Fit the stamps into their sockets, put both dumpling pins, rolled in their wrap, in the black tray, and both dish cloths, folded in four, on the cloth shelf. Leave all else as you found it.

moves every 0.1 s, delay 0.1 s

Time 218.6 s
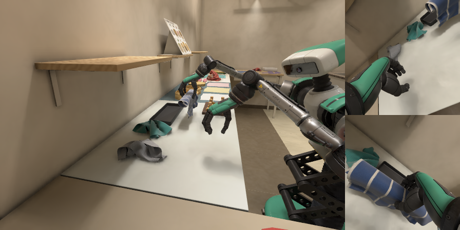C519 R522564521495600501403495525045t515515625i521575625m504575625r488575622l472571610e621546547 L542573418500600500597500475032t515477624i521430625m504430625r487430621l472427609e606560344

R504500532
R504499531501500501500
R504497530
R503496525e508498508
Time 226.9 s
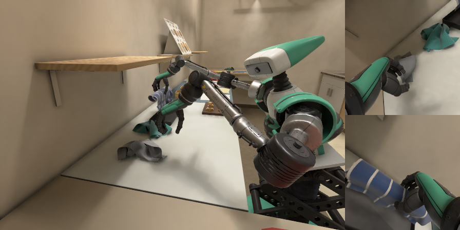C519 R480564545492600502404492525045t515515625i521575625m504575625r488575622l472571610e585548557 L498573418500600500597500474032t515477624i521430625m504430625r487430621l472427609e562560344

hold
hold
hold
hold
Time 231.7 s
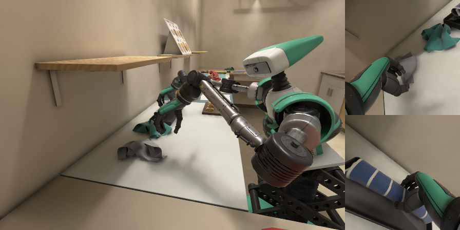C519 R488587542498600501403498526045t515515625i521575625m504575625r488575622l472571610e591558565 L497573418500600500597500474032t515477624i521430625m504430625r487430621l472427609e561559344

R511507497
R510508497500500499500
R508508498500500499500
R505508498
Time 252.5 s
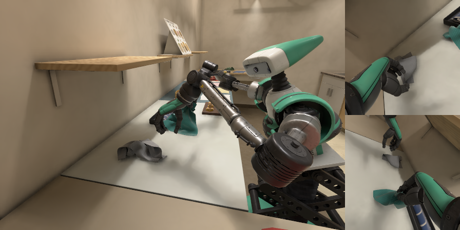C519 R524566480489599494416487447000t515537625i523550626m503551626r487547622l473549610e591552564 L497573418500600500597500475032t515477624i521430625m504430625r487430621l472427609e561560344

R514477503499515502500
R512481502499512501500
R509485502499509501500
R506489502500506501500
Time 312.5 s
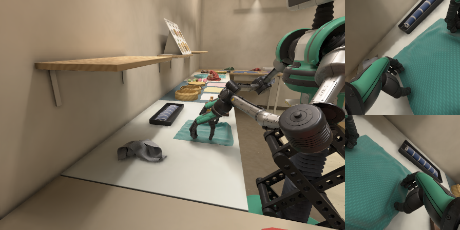C519 R552596500500600500405499531052t515513624i521581625m504581625r487582622l473583609e640555550 L535596451499600499593500463053t515487625i521419625m504419625r487419621l473416610e582547359

R500505501 L500505500
hold
hold
hold
R500500501
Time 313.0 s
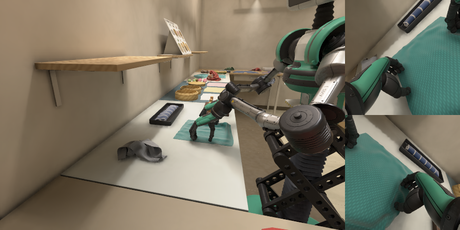C519 R552598501500600500405500530052t515513624i521581625m504581625r487582622l473583609e640555551 L535598451499600499593501463053t515487625i521419625m504419625r487419621l473416610e582547360

R500500502 Lt500500499m500499500
R500500503t499499500
R501500503
R501501503 L500501499
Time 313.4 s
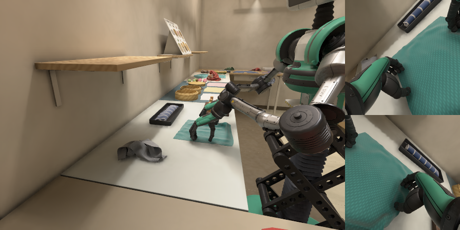C519 R552598501500600500405500530053t515513624i521581625m504581625r487582622l473583609e640555551 L535598451499600499593501463053t515487624i521419625m504419625r487419621l473416610e582547360

R501501503
R501500502
R501500502 Lm499500500
Rm501500501 Lt500500501
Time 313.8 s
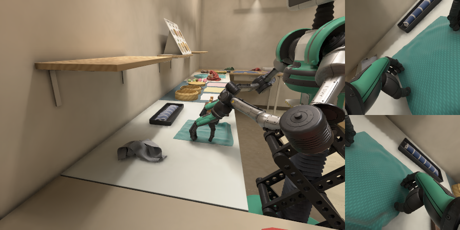C519 R553598502500600500405500530053t515512624i521581625m504581625r487582622l473583609e641554552 L535598451499600499593501463054t515487624i521419625m504419625r487419621l473416610e582547359

Rt500500501
Lm500500501
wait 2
Rt500504499i500495500m500494499r500495500l500494500 Lt500495500i500505500m500505500r500505500l500503500
hold
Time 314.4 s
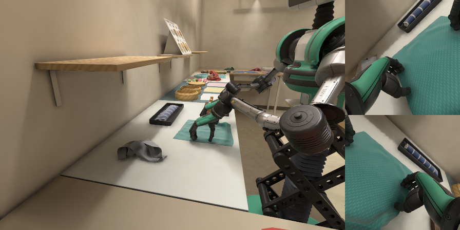C519 R553598503500600500405500530053t515513625i521581625m505581626r487582622l473583609e641554552 L535598451499600499593501463053t515487625i521419625m504419626r487419621l473417610e582547359

Rt500504499i500495500r500495500l500494500 Li500505500m500506500r500505500l500503500
Rt500504500i500495500m499495500r500494500l500495500 Lt500496500i500505500m500505500r500505500l500503500
Rt500504500r500494500l500494500 Lt500495500m500505500r500505500l500503500
Rt500504500i500496500m500496500r500494500l500495500 Li500504500m500505500r500505500l500503500
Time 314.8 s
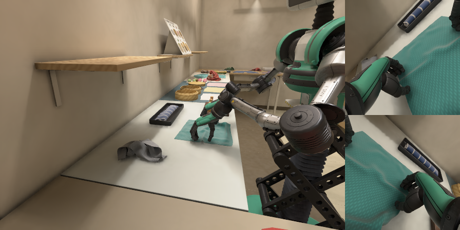C519 R553598503500600500405500530042t515517624i521574625m504574625r487574622l472575609e641554552 L535598451499600499593501463042t515483625i521426625m504426625r487426621l473421610e582547359

Rt500504500i500496500m500496500r500494500l500495500 Lt500495500i500504500m500505500r500505500l500503500
Rt500504500i500496500m500496500r500494500l500495500 Lt500495500i500504500m500505500r500504500l500503500
Rt500504500i500496500m500496500r500494500l500495500 Lt500495500i500504500m500505500r500505500l500503500
Rt500505500i500496500m500496500r500494500l500495500 Lt500494500i500504500m500505500r500504500l500503500
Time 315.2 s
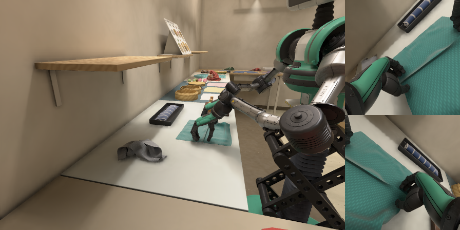C519 R553598503500600500405500530033t515521624i521569625m504569625r487567622l472569609e641554552 L535598451499600499593500463033t515479625i521431625m504432625r487431621l473425610e582547359

Rt500505500i500496500m500496500r500494500l500495500 Lt501494500i500504500m500505500r500504500l500504500
Rt500505500i500496500m500496500r500494500l500495500 Lt501494500i500504500m500505500r500504500
Rt500505500i500495500m500496500r500494499l500495500 Lt501494499i500504500m500505500r500504500l500504500
Rt500505500i500495500m500496500r500494499l500495500 Lt500494499i500504500m500505500r500504500l500505500
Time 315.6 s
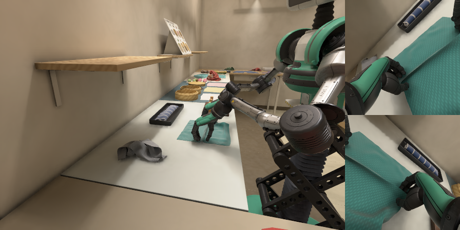C519 R553598503500600500405500530023t515526624i521565625m504564625r487560622l472562609e641554552 L535598451499600499593500463021t515473625i521435625m504438625r487437621l473429610e582547359

Rt500505500i500495500m500496500r500494500l500495500 Lt500494500i500504500m500505500r500505500
Rt500505500i500495500m500496500r500495500l500495500 Li500504500m500505500r500505500l500505500
Rt500505500i500495500m500495500r501495500l500495500 Lt500496500i500504500m500505500r500505500l500505500
Rt500505500i500495500m500495500r501494500l500495500 Lt500495500i500504500m500505500r500505500l500506500
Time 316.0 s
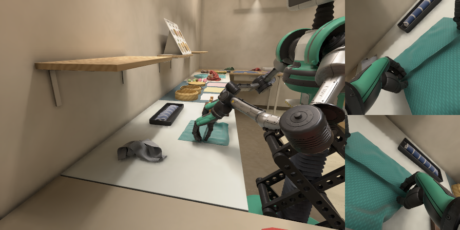C519 R553598503500600500405500530013t515531624i521559625m504559625r487553622l472556609e641554552 L535598451499600499593501463010t515467625i521440625m504444625r487442621l473434610e582547359

Rt500506500i500495500m500495500l501495500 Lt500494500i500505500m500505500r500505500l500506500
Rt500506500i500495500m500495500l501495500 Li500505500m500505500r500505500l500506500
Rt500506500i500494500m500495500 Lt501494500i500505500m500505500r500505500l500506500
Rt500506500i500494499m500495500 Lt501493500i500505500m500505500r500505500l500506500
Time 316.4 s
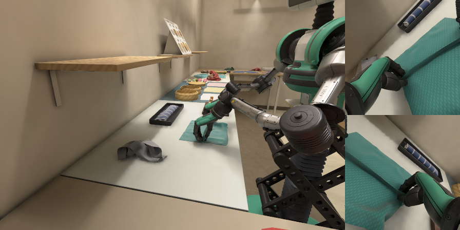C519 R553598503500600500405500530001t515537625i521553626m504553625r488548622l472550609e641554552 L535598451499600499593501463001t514463625i521446626m504449626r487448622l472442610e582547359

Rt500507500i500494499m500495500 Li500506499r500504500l500506500
Ri500497499m500499499 Lt501496498i500507498m501501499l500506499
Rt500511497i499493498m500497498 Lt501490497i499505498m501504498
Rt501515495i499491497m501495498 Lt501485495i499507497m501505497
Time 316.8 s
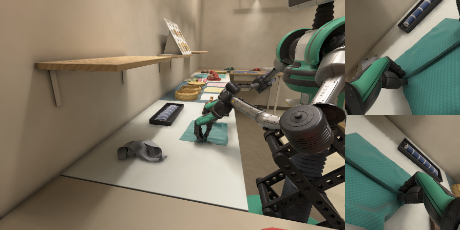C519 R553598503500600500405499530000t515537626i521551626m504552626r488547622l473549609e641554552 L535598451499600499593501463000t515464626i522448626m504450626r487453622l472449609e582547360

Rm501494498 Lt501484496m500506498l500501500
hold
hold
Lt501485495
hold
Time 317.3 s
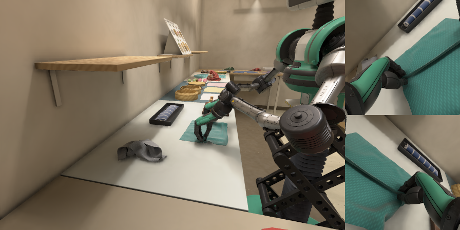C519 R553598503500600500405500530000t515537626i521551626m504551626r488547622l473549609e641554552 L535598451499600499593501463000t514463626i521447626m503451627r487453622l472451609e582547360

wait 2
R500500500t501517494 L500501500t502482494i499509497m501506497
R500498500t502524491i498488495m500493496 L500498500t502476491i499512496m501507496
R500494500t502526490i498486494m500492496 L499494500t503473490i499513495m502508496
R500489500500500501500t502526490 L499489500
R500484500 L500483500501500501500i498513495
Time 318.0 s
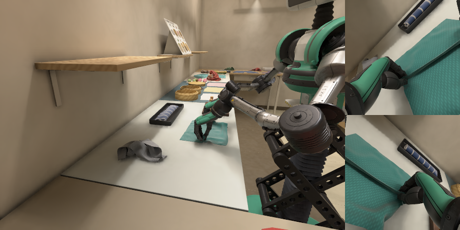C519 R553596503500600500405499530000t514538626i519551626m503550626r488547622l473549609e641554552 L535596451499600499593501463000t515462626i522448626m504450627r487453622l472451609e582547359

R499482500 L500480500
R499480500501500501500 L499479501
R500479500 L499479501500500501500
R501478500 L500479501
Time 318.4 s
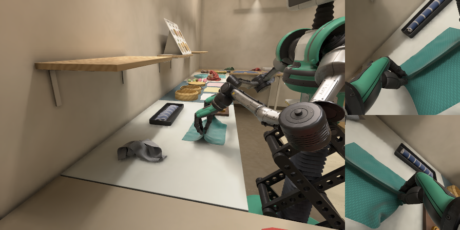C519 R553588503498600501405498530000t514539626i519552626m503550626r488547622l473549609e640553553 L534588451498600500593502463000t515462626i522448626m505450627r487453622l472451609e581545359

R501479500500500501500 L500479500
R500479499 L500479500500500501500
R499480499 L500480499e495492499
R499480499500500501500 L500480499e494492499
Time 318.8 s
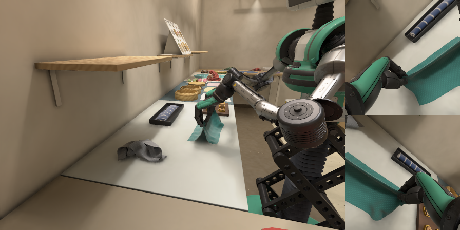C519 R553579502497600501405497530000t514539626i519552626m503550626r488547622l473549609e638551554 L534579452496600500593504463000t515462626i522448626m505450627r487453622l472451609e579543359

R500480499 L499480500501500500500e495494500
R501480500 L500480500501500501500e495495500
R501479500501500501500e492493503 L501478500
R501480500 L502479500
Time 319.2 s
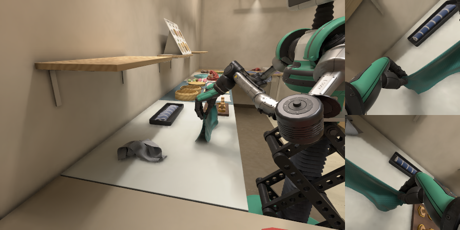C519 R553570502496600501405495531000t514539626i519552626m503550626r488547622l473549609e635550554 L534570451495600501593505463000t515462626i522448626m505450627r487453622l472451609e577540359

R501479500 L501479500500500501500
R501480500 L502481499
R500480501500500501500 L501481500
R500484501 L501484500
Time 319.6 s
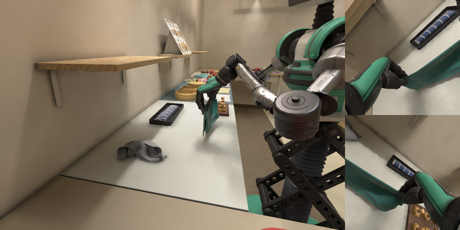C519 R553561502495600502405494531000t514539626i519552626m503550626r488547622l473549609e631548554 L535561451494600501593506463000t515462626i522448626m505450627r487453622l472451609e575538360

R501487501 L501487499500500501500
R502491501 L501491499
R501494501 L500494499
hold
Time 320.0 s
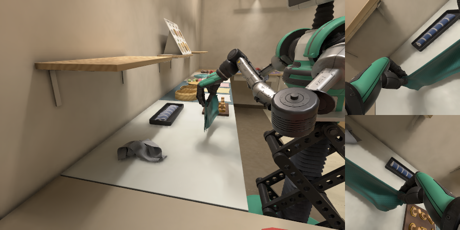C519 R553556503494600502405494531000t514539626i519552626m503550626r488547622l473549609e629546554 L535556451493600501593507463000t515462626i522448626m505450627r487453622l472451609e573537360

R500499500
hold
hold
hold
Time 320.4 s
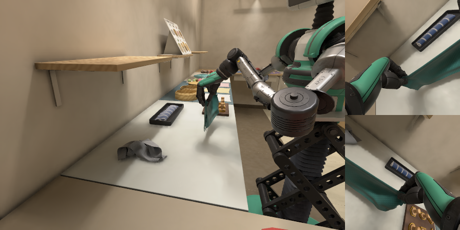C519 R553556503494600502405494531000t514539626i519552626m503550626r488547622l473549609e629546554 L535556451493600501593507463000t515462626i522448626m505450627r487453622l472451609e573536360

hold
hold
hold
hold
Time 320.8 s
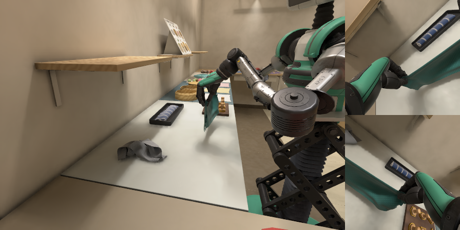C519 R553556503494600502405494531000t514539626i519552626m503550626r488547622l473549609e629546554 L535556451493600501593507463000t515462626i522448626m505450627r487453622l472451609e573536360

hold
hold
hold
hold
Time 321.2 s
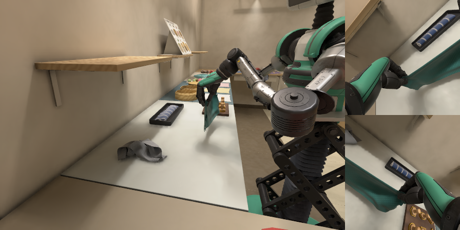C519 R553556503494600502405494531000t514539626i519552626m503550626r488547622l473549609e629546554 L535556451493600501593507463000t515462626i522448626m505450627r487453622l472451609e573536360

hold
hold
R506467518 L506465518
R510446529e498471521 L511442530
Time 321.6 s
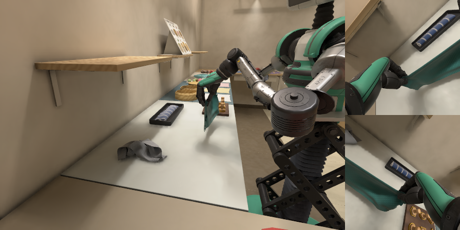C519 R554555503495600502405494531000t514539626i519552626m503550626r488547622l473549609e629546554 L535554451494600501593506463000t515462626i522448626m505450627r487453622l472451609e573536360

R503487509e501482514 L504485508500500500500
R494533485e501506497 L495537481
R498504495e500500501 L497510491
R506459517 L503464515
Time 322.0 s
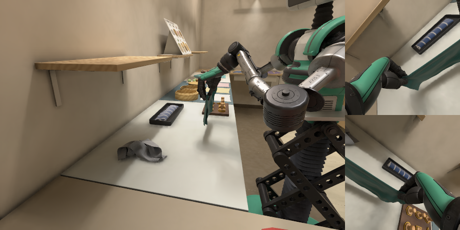C519 R554552506495600502405495530000t514539626i519552626m503550626r488547622l473549609e628541558 L536551454494600501593506463000t515462626i522448626m505450627r487453622l472451609e570536365

R502489506 L500492506
R494537485 L495540484e520508467
R497508494 L498513494e504502490
R503461514 L503466515e481490528
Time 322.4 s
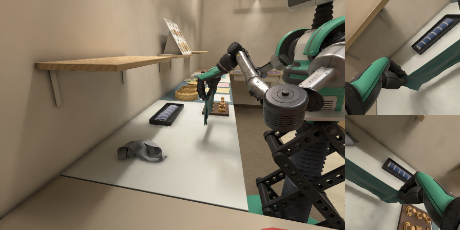C519 R554551506495600501405495531000t514539626i519552626m503550626r488547622l473549609e628541558 L536552454494600501593506463000t515462626i522448626m505450627r487453622l472451609e570536365

R502491504 L500492503
R497544482 L494543478
R497544477 L494544474
R499516487501499501500 L497517485
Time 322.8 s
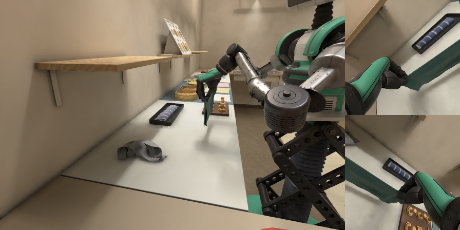C519 R554554505495600502405494531000t514539626i519552626m503550626r488547622l473549609e628542557 L535554453494600501593506463000t515462626i522448626m505450627r487453622l472451609e571536364

hold
hold
hold
hold
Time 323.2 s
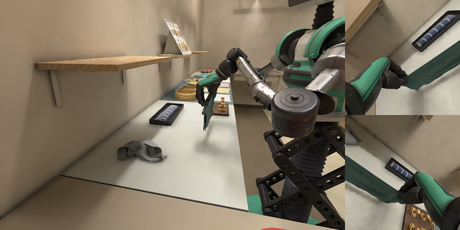C519 R553555503494600502405493530000t514539626i519552626m503550626r488547622l473549609e628543556 L534555451494600502593507463000t515462626i522448626m505450627r487453622l472451609e573537360

hold
hold
hold
hold
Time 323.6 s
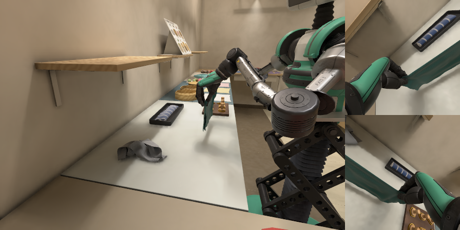C519 R553555503494600502405493530000t514539626i519552626m503550626r488547622l473549609e628543556 L534555451494600502593507463000t515462626i522448626m505450627r487453622l472451609e573537360

R499501502 L499501499
R496501502 L497502500500500501500
R493502502500501501500 L494503501
R491502503501501502500 L492503502500500501500
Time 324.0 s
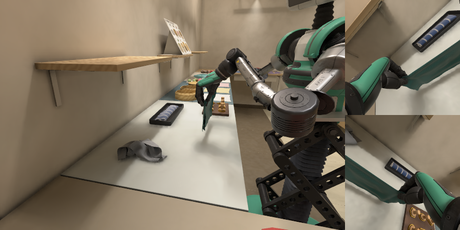C519 R552555503493600502405493530000t514539626i519552626m503550626r488547622l473549609e628543556 L534556451493600502593508463000t515462626i522448626m505450627r487453622l472451609e573537361

R488504504501500502500 L488503503501500502500
R486506505501500502500 L485504503501500503500
R484506505501500503500 L483506503501500503500
R483506505501500503500 L482507502
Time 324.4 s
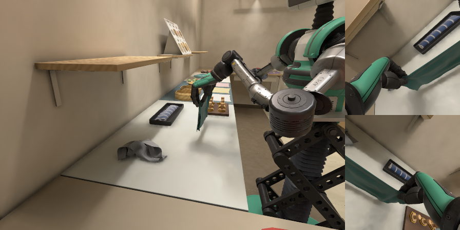C519 R547558505491599503405490531000t514539626i519552626m503550626r488547622l473549609e627544556 L528557453490599503592511463000t515462626i522448626m505450627r487453622l472451609e573538362

R482506505501500503500 L483507502501500502500
R482507505501500503500 L483507503501500503500
R483509505501500503500 L483509503501500503500
R483510505501500503500e499499500 L484510503501500503500
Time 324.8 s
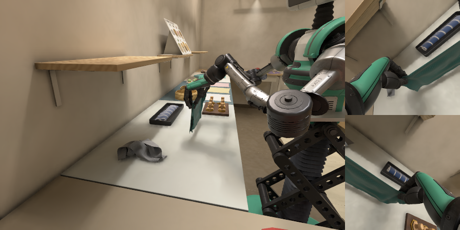C519 R539560507487599505406486530000t514539626i519552626m503550626r488547622l473549609e626544555 L520560455487599505592514463000t515462626i522448626m505450627r487453622l472451609e572538363

R484510505 L484511503501500503500
R485509505501500503500 L485512503501500503500
R485510504501500503500 L485513503
R486510504501500503500 L486512503500500503500
